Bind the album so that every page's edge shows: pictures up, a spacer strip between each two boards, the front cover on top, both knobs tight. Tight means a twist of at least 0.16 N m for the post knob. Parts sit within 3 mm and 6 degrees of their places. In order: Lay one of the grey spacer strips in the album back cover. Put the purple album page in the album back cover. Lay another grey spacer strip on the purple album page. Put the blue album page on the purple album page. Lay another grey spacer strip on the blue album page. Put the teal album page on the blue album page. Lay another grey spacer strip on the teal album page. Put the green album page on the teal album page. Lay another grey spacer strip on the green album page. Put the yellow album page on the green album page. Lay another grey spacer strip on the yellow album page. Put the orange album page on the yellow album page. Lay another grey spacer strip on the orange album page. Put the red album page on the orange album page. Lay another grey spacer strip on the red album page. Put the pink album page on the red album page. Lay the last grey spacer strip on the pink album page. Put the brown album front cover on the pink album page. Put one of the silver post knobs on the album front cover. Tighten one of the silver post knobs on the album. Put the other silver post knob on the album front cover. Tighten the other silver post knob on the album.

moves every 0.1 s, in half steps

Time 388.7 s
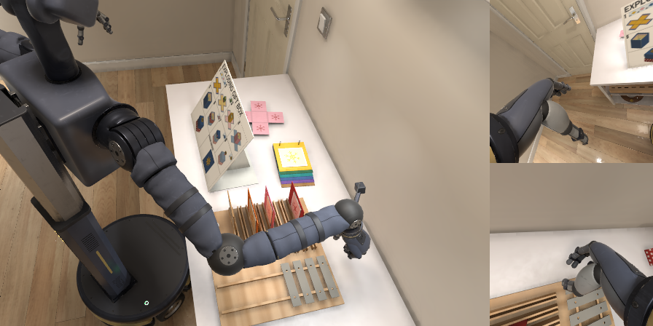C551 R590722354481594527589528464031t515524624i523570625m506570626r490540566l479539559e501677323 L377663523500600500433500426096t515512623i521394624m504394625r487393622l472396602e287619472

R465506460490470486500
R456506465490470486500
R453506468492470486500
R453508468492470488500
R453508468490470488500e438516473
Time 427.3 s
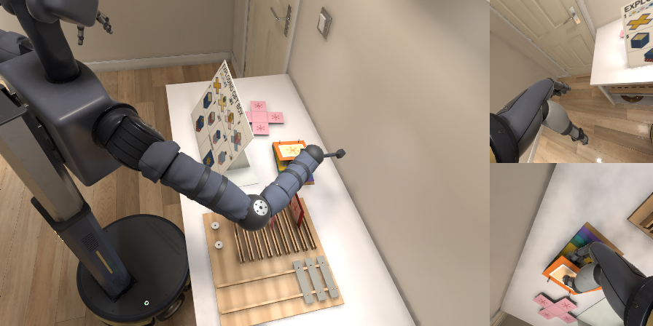C551 R572733449495536593514593465016t516531624i524562625m507562626r490541561l478540555e517681354 L377663523500600500433500426096t515512623i521394624m504394625r487393622l472396602e287619472

Rr500499505l501499504
hold
hold
R499502498498500501500t499500500
R501502498494500500500l500500501
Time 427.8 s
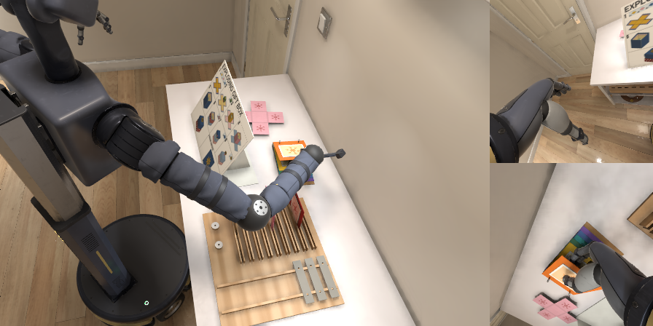C551 R572733449495537593514592464016t516531624i524562625m507562625r490540566l479539559e517680354 L377663523500600500433500426096t515512623i521394624m504394625r487393622l472396602e287619472

R501500496487500498500
R502498493485500498500
R501500489482500497500
R500502487480500497500
R502502487479500498500
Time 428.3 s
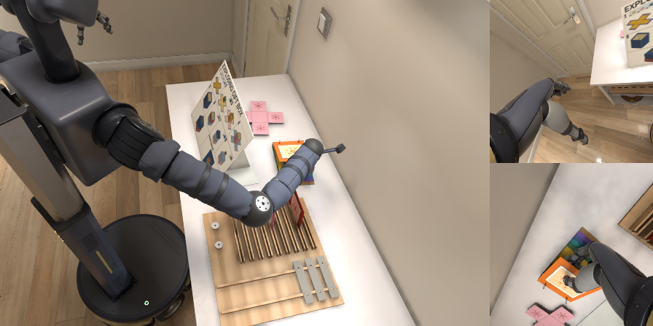C551 R572734447495550587516586451016t515531624i524562625m507562625r490540566l479539560e519678356 L377663523500600500433500426096t515512623i521394624m504394625r487393622l472396602e287619472

R501504483479500498500
R502506479480500497500
R501492477483500499500
R502466479483500499500
R500450485482500497500e513470502
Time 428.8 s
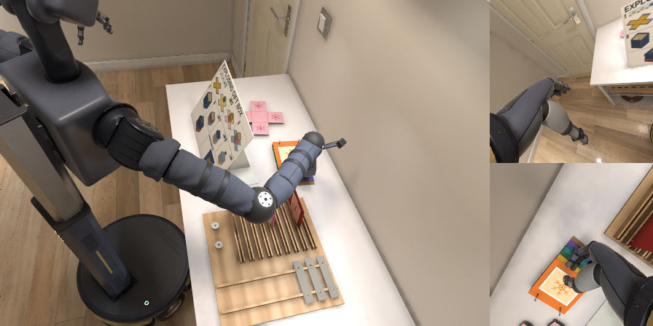C551 R573732441496564577517576437016t515531624i524562625m507562625r490540566l479539560e520675357 L377663523500600500433500426096t515512623i521394624m504394625r487393622l472396602e287619472

R500450494482500497500
R503460497487500500500
R501476498492498500500
R501488498
hold
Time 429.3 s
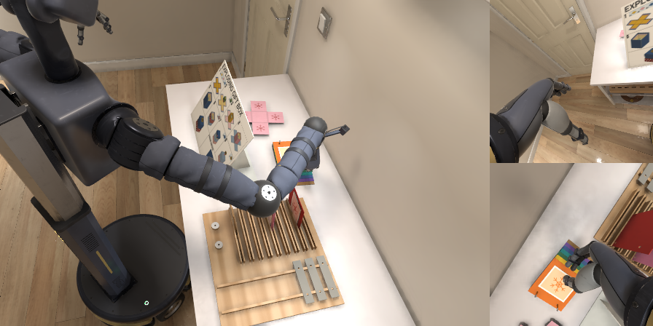C551 R573723439497572569518569430016t515531624i524562625m507562625r490540566l479539560e523671358 L377663523500600500433500426096t515512623i521394624m504394625r487393622l472396602e287619472

R500498500
hold
hold
Re499508502
Re493524506
Re489538512
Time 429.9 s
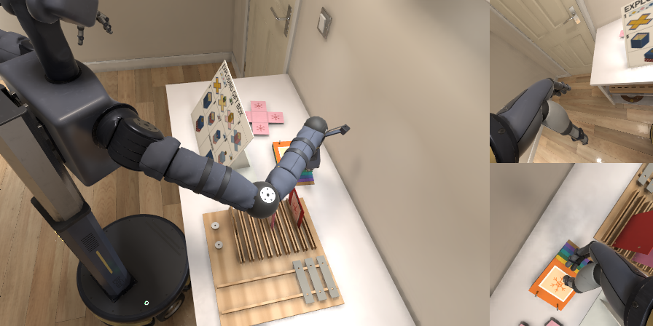C551 R573723439497572570518569430016t515531624i524562625m507562625r490540566l479539560e522673359 L377663523500600500433500426096t515512623i521394624m504394625r487393622l472396602e287619472

R498500501e486542515
Re484544517
Re483544522
Re480544525
Re479542529
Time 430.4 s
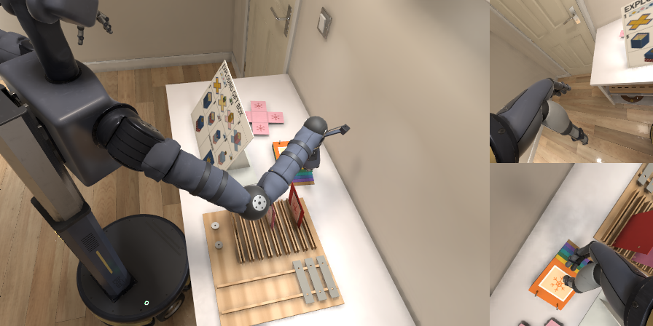C551 R573723439497572570518569430016t515531624i524562625m507562625r490540566l479539560e518684364 L377663523500600500433500426096t515512623i521394624m504394625r487393622l472396602e287619472

Re480542531
Re479540533
hold
hold
Re497504505
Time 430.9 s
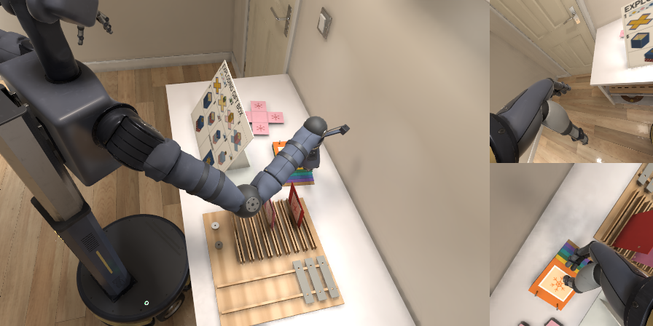C551 R573723439497572570518569430016t515531624i524562625m507562625r490540566l479539560e514692370 L377663523500600500433500426096t515512623i521394624m504394625r487393622l472396602e287619472

hold
hold
R502500493t500496500i500504500m500504500
R506500484498498499500t500493500i500508500m500508500
R510498470497494497500t500493500
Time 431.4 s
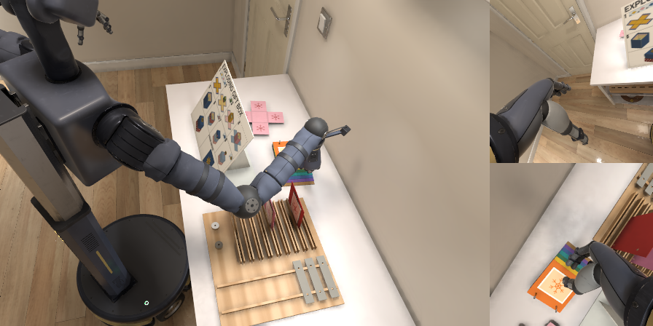C551 R574723437496572569520568429026t515527624i524567625m507567625r490540566l479539560e513692369 L377663523500600500433500426096t515512623i521394624m504394625r487393622l472396602e287619472

R514498456496490495500
R519496438494486493500
R522496425494482493500
R525496415493480492500
R528496410493480492500
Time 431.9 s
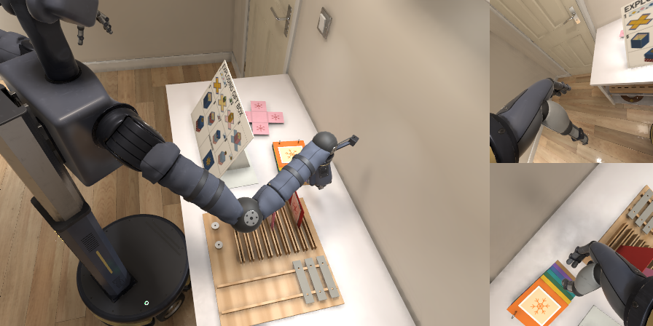C551 R579722418491576564535562430031t515524624i524570625m507570625r490540566l479539560e513689357 L377663523500600500433500426096t515512623i521394624m504394625r487393622l472396602e287619472

R530496410491480492500
R532500409491478492500
R532502409491478490500
R529500408491478490500
R525500407490476488500
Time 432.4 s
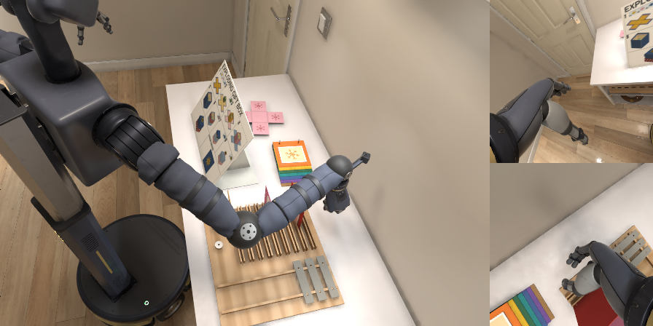C551 R587722393485582555553554435031t515524624i524570625m507570625r490540566l479539560e512682342 L377663523500600500433500426096t515512623i521394624m504394625r487393622l472396602e287619472

R521500410490472486500e487466443
R518500420488470487500
R514500427488472487500
R509500431490472486500
R507498431490470486500
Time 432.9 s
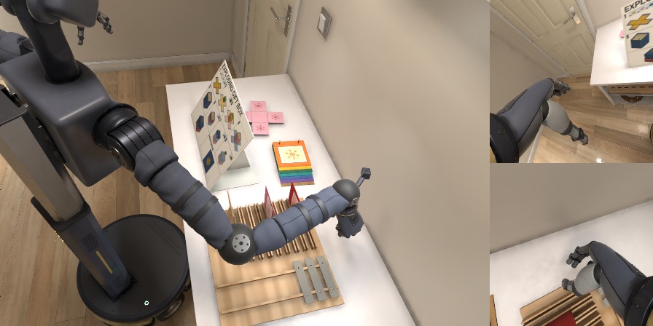C551 R590723372483589542575540448031t515524624i524570625m507570625r490540566l479539560e507674329 L377663523500600500433500426096t515512623i521394624m504394625r487393622l472396602e287619472

R507496431488470489500
R505498432488472489500
R502498435488472487500
R497500440488472487500
R490502451490470486500
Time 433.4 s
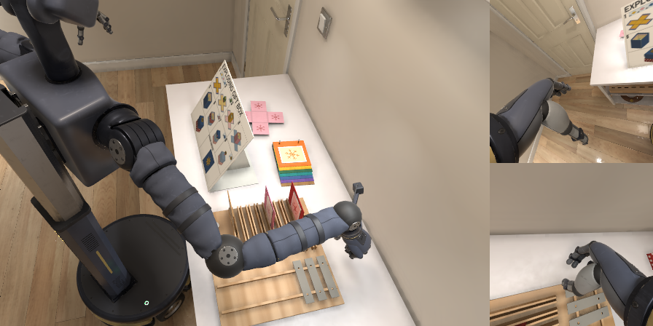C551 R591722354484595528591525467031t515524624i524570625m507570625r490540566l479539560e501673321 L377663523500600500433500426096t515512623i521394624m504394625r487393622l472396602e287619472

R480506460490470488500
R471506465488472489500
R468506468488472487500
R466508468490470486500
R464508471490470488500
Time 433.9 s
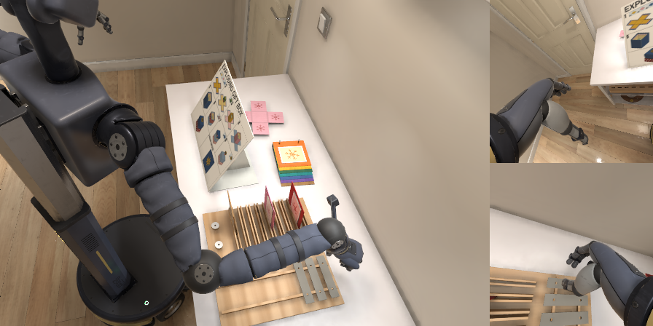C551 R583724345489598514599512491031t515524624i524570625m507570625r490540566l479539560e489679315 L377663523500600500433500426096t515512623i521394624m504394625r487393622l472396602e287619472

R465508473488472489500
R465508473488472489500
R462512470490470488500e446510479
R455516467490472488500
R445528470491478490500
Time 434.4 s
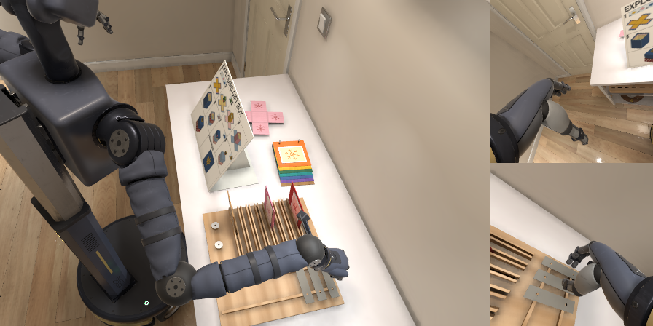C551 R573728336498600502599501517031t515524624i524570625m507570625r490540566l479539560e475683309 L377663523500600500433500426096t515512623i521394624m504394625r487393622l472396602e287619472

R438540475494484493500
R445542483497490497500
R460538491499496498500
R474532497
R482528497
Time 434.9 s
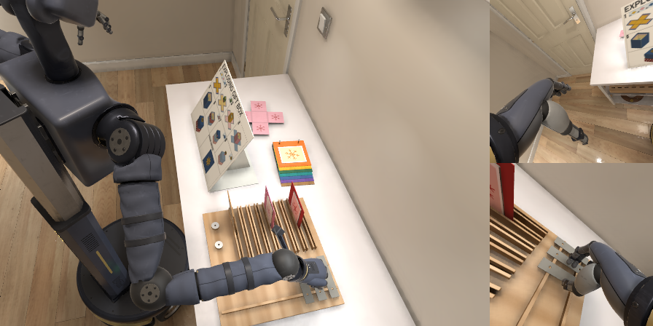C551 R561737333501600500597499523031t515524624i524570625m507570625r490540566l479539560e460688308 L377663523500600500433500426096t515512623i521394624m504394625r487393622l472396602e287619472

R487522500
R491516498
R496508499
hold
hold
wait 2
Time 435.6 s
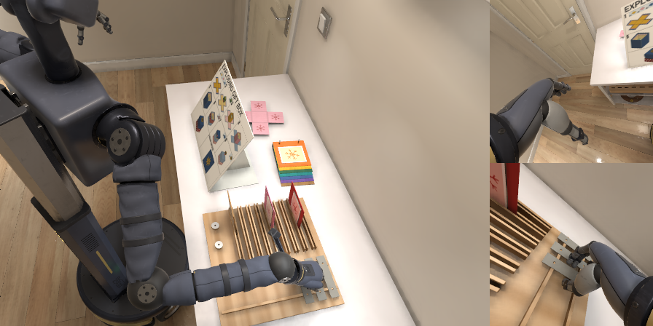C551 R560740333501600500597499523031t515524624i524570625m507570625r490540566l479539560e458689309 L377663523500600500433500426096t515512623i521394624m504394625r487393622l472396602e287619472

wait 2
R502502499
R505502496
R503504497
hold
R498504499
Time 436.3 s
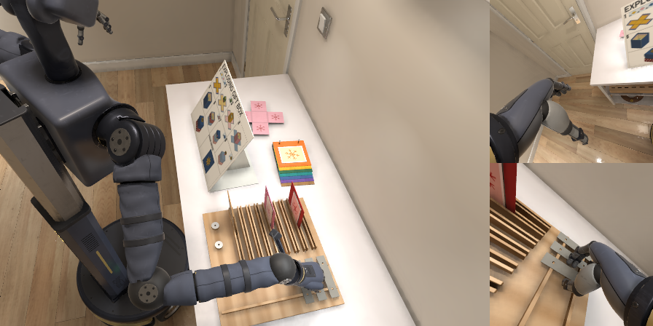C551 R560741332501600500597499523031t515524624i524570625m507570625r490540566l479539560e459689309 L377663523500600500433500426096t515512623i521394624m504394625r487393622l472396602e287619472

R496502499
R493502498
R493500498
R493500498
hold
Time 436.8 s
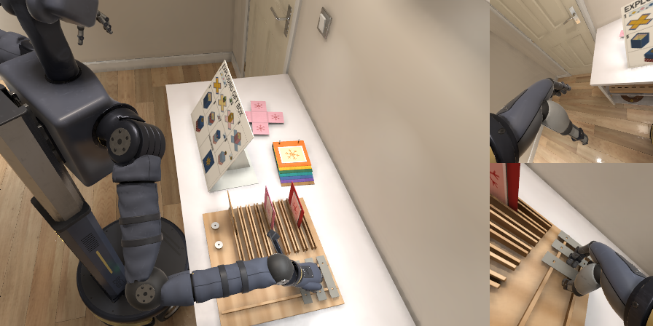C551 R559741332501600500597499523031t515524624i524570625m507570625r490540566l479539560e457689309 L377663523500600500433500426096t515512623i521394624m504394625r487393622l472396602e287619472

R498502499
R500504500
R500506500
hold
R500502500
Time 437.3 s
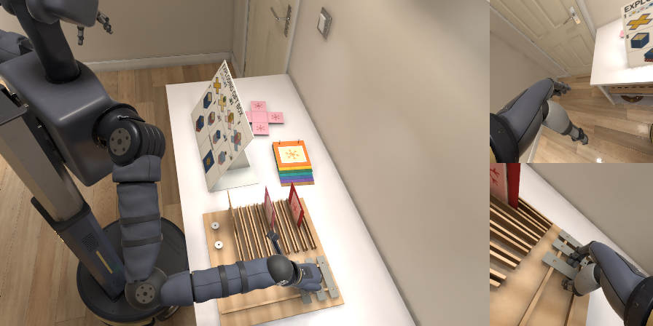C551 R559742332501600500597499523031t515524624i524570625m507570625r490540566l479539560e457690309 L377663523500600500433500426096t515512623i521394624m504394625r487393622l472396602e287619472

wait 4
Rt500505500i500496500m500495500
hold
Rt500505500i500496500m500495500
Rt501500500i500496500m500495500
Rt500502499i500501500m500499499
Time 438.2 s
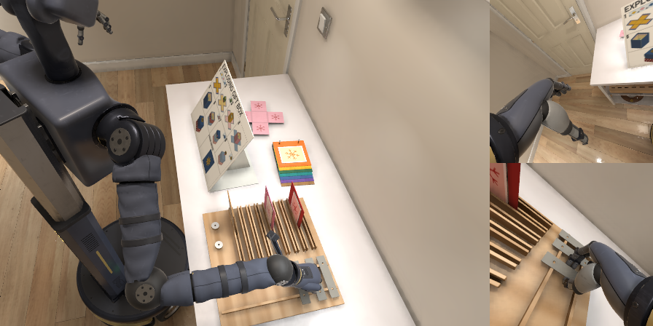C551 R559742332501600500597499523024t515527625i524566625m507565626r490540566l479539560e457690309 L377663523500600500433500426096t515512623i521394624m504394625r487393622l472396602e287619472

Rt501507499i500499500m499498499r500500499l500501499
Rt501511497i500498499m499498498r500500497l501500497
Rt500509498m500496499
Ri499495499m500495499r500500497l501500497
Rr500500497l501500497
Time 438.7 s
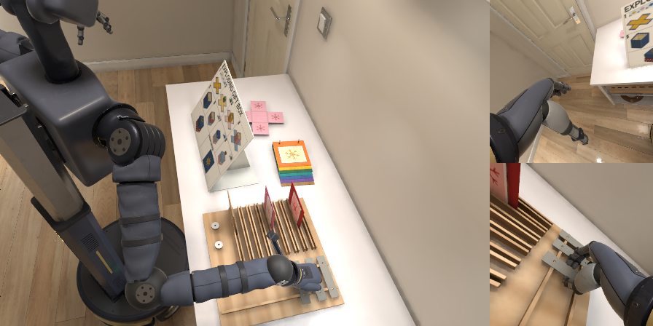C551 R559742332501600500597499523022t515529624i524567625m506566626r490540563l479539557e457690309 L377663523500600500433500426096t515512623i521394624m504394625r487393622l472396602e287619472

hold
Rm500495498r500500497l500500498
hold
R500496500i500496499r500501497l500500498
R502490501
R505482503500498500500
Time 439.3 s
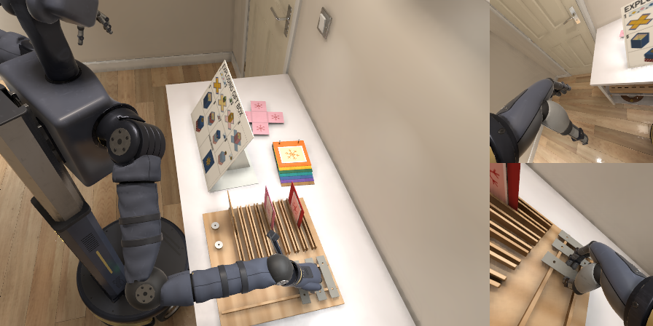C551 R559741332501600500597499523022t515528624i524566625m507565625r490541558l479539553e457690309 L377663523500600500433500426096t515512623i521394624m504394625r487393622l472396602e287619472

R509474503r500501498l500501499
R509476502
R504488501
hold
Rr499502499l500501499
hold
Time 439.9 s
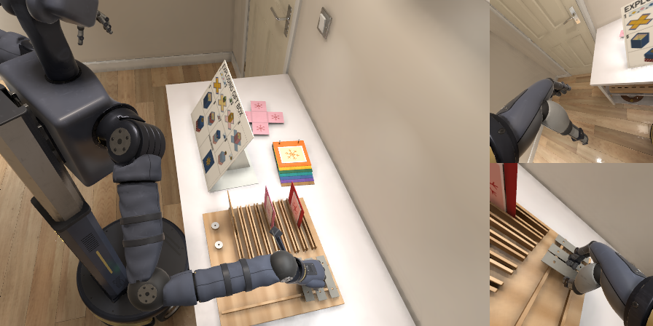C551 R560737332501600500597499523022t515528624i524566625m507565625r490542556l478541551e459688308 L377663523500600500433500426096t515512623i521394624m504394625r487393622l472396602e287619472

R502496501
R507492502500498500500
R518484503
R526474505500496500500
R539464511500492500500
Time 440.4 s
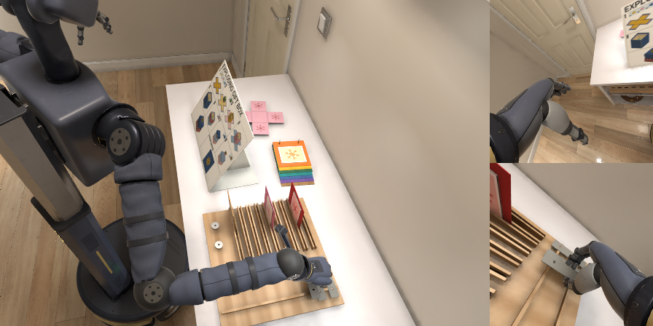C551 R565733333501600500597499526022t515528624i524566625m507565625r489543556l478541551e463687308 L377663523500600500433500426096t515512623i521394624m504394625r487393622l472396602e287619472

R549456519500488500500
R554460526500480500500
R551472533500472500500
R548486536500468500500
R544492535500468500500
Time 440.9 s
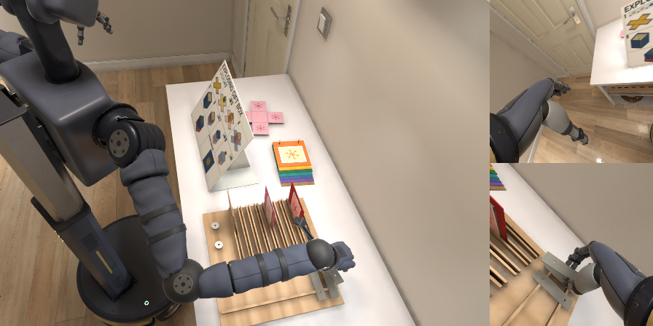C551 R578726341500600500588500547022t515528624i524566625m507565625r489543556l478541551e479680310 L377663523500600500433500426096t515512623i521394624m504394625r487393622l472396602e287619472

R542494536500468500500e559472516
R540492536500466500500
R540492536500466500500
R540492536500468500500
R535494542500468500500
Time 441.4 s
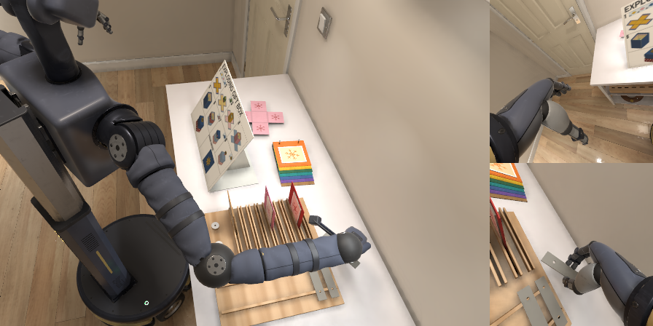C551 R589724351499600500570500572022t515528624i524566625m507565625r489543556l478541551e495673316 L377663523500600500433500426096t515512623i521394624m504394625r487393622l472396602e287619472

R527494548500468500500
R512494563499468498500
R497494582499468498500
R487494591502470499500
R484492592502470499500
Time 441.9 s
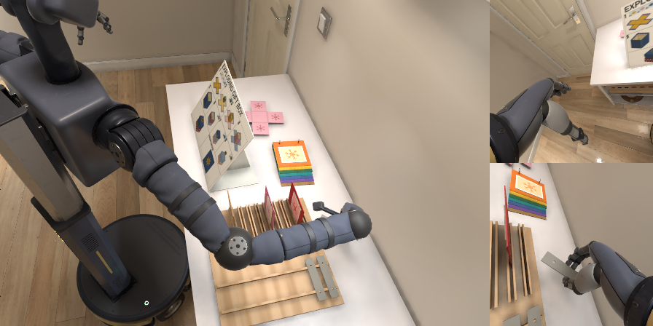C551 R590722371500600500546500589022t515528624i524566625m507565625r489543556l478541551e506669324 L377663523500600500433500426096t515512623i521394624m504394625r487393622l472396602e287619472

R482496593500470500500
R482498593501472502500
R482496593501472502500
R480494594502470499500
R480494594502470499500
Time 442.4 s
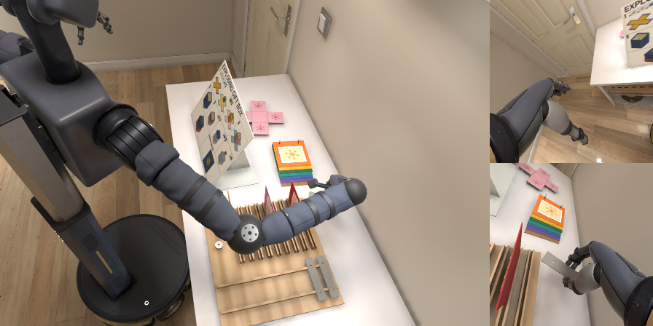C551 R584721396500600500520500598022t515528624i524566625m507565625r489543556l478541551e512674336 L377663523500600500433500426096t515512623i521394624m504394625r487393622l472396602e287619472

R480494594500470500500
R480494594500472500500
R480494596501472502500
R480496596501472502500
R482498593502474499500
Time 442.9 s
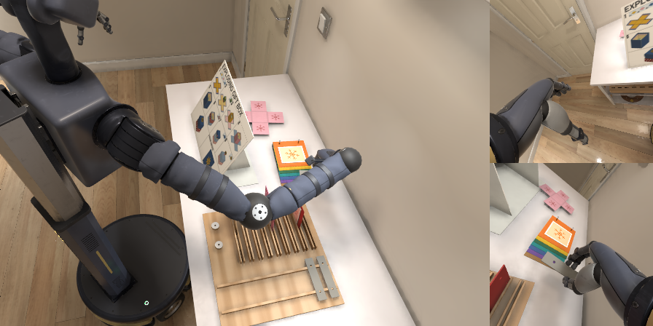C551 R579720421499600499493501600022t515528624i524566625m507565625r489543556l478541551e518679354 L377663523500600500433500426096t515512623i521394624m504394625r487393622l472396602e287619472

R479504590502478499500
R475506591500484500500
R471510592500492500500
R469514593
R466516589
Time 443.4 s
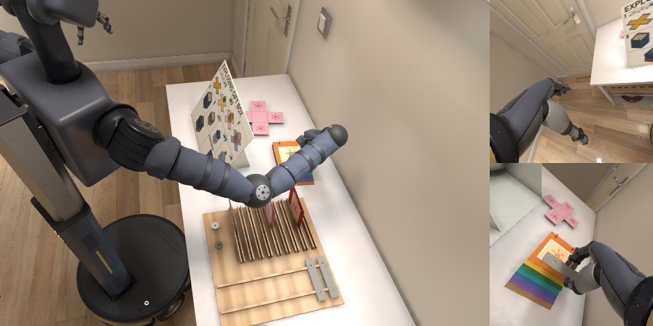C551 R572723446499600499484500599022t515528624i524566625m507565625r489543556l478541551e520682372 L377663523500600500433500426096t515512623i521394624m504394625r487393622l472396602e287619472

R465516587
R464518584
R468520581
R473520571
R479522554
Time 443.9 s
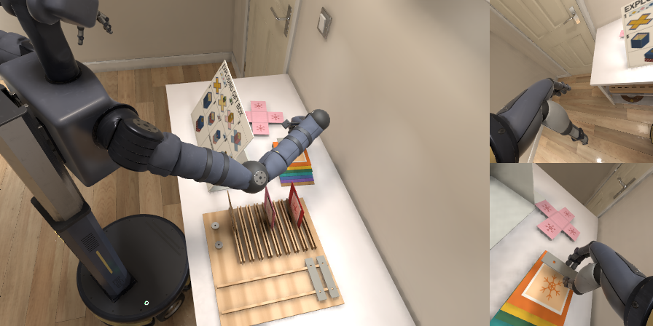C551 R564728467499600499484500599022t515528624i524566625m507565625r489543556l478541551e518685386 L377663523500600500433500426096t515512623i521394624m504394625r487393622l472396602e287619472

R486524538
R491524526
R494522516
R497518509
R497512505
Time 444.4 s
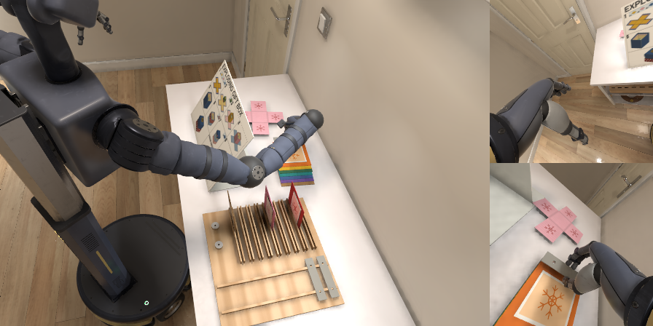C551 R562734472499600500484500599022t515528624i524566625m507565625r489543556l478541551e516687391 L377663523500600500433500426096t515512623i521394624m504394625r487393622l472396602e287619472

hold
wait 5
R500500500
hold
hold
R502500501
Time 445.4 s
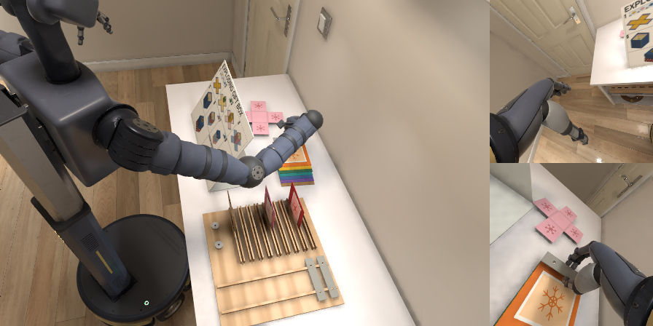C551 R562734472499600500484500599022t515528624i524566625m507565625r489543556l478541551e516687392 L377663523500600500433500426096t515512623i521394624m504394625r487393622l472396602e287619472

R502502501
hold
hold
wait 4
R502500499
hold
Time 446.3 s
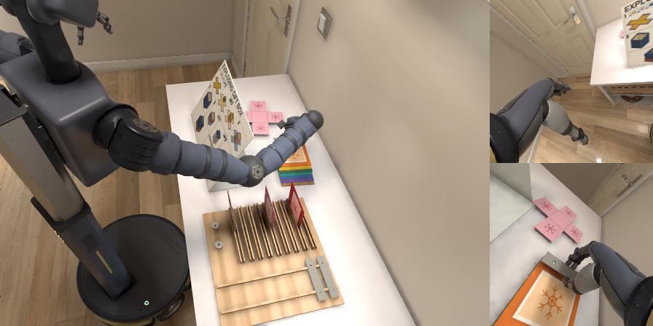C551 R562734472499600500484500599022t515528624i524566625m507565625r489543556l478541551e516687392 L377663523500600500433500426096t515512623i521394624m504394625r487393622l472396602e287619472

R502498499500498500500
hold
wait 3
R499502498
hold
hold
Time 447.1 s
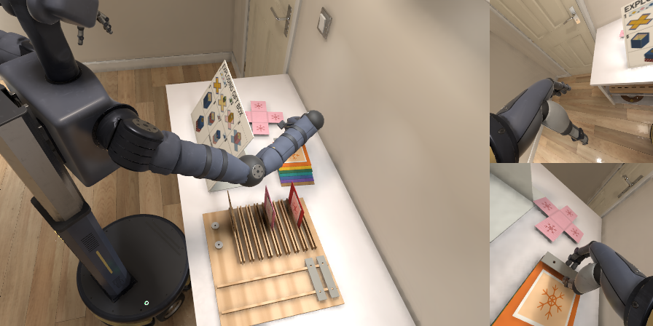C551 R562734472499600500483500599022t515528624i524566625m507565625r489543556l478541551e516686392 L377663523500600500433500426096t515512623i521394624m504394625r487393622l472396602e287619472

hold
R500500500
R500502500
R501504502
R501506502
hold
R500504500
